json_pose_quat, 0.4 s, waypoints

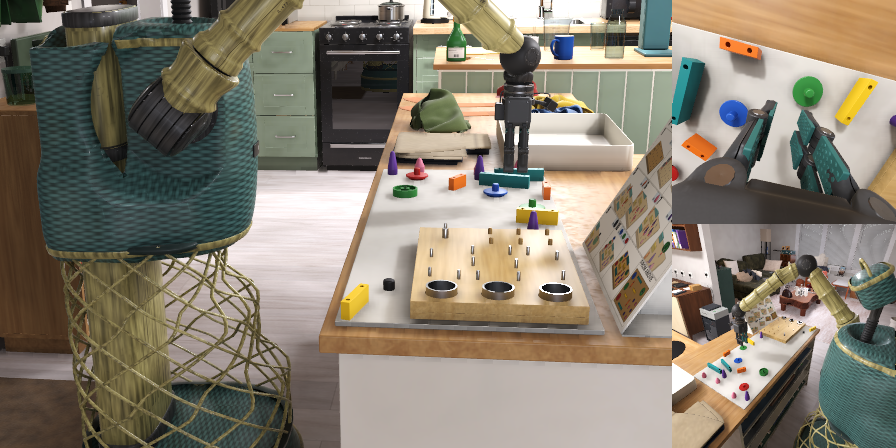R 777 -4 111, 0 -1 -100, -9 -100 1, 30. Base. Camera 577 -1916 562, -10 95 -30, 100 10 -2
{"arm": {"position": [0.777, -0.004, 0.111], "rotation": [0.005, 0.999, -0.047, -0.001], "gripper": 0.030}, "base": [0.000, 0.000, 0.000]}

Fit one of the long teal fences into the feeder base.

{"arm": {"position": [0.776, 0.161, 0.096], "rotation": [0.000, 0.990, -0.143, -0.001]}}
